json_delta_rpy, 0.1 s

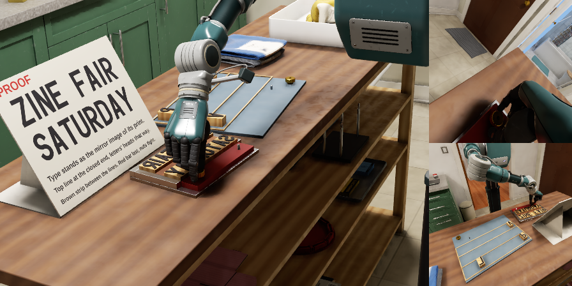R 366 168 37, 0 0 -100, -26 97 0, 18, tips 16 24 124, 15 70 126, 6 44 74, -10 40 66, -21 39 59. Base. Camera -291 1236 664, 45 -79 -41, -88 -48 -5

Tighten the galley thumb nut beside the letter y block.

{"arm": {"position": {"x": -0.5, "y": 0.3, "z": 0.2}, "rotation": {"roll": -0.1, "pitch": 0.1, "yaw": 2.0}}}
